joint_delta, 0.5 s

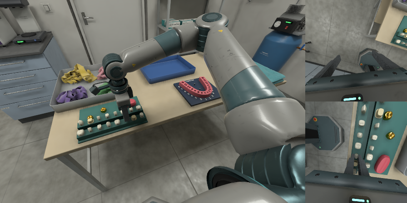R joints 105 29 -106 117 -82 76 1, 512 -97 62, 0 0 -100, 99 -11 0, 14. L joints 116 72 -84 117 112 -113 70, 441 422 264, -1 0 -100, 33 -94 0, 128. Torso joints 630. Base. Head -28 44. Camera 128 -37 519, 64 -33 -69, -46 -89 0

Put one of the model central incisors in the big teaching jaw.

R566584533520572560422486 L501499500500501500501500 B500500500 E500500
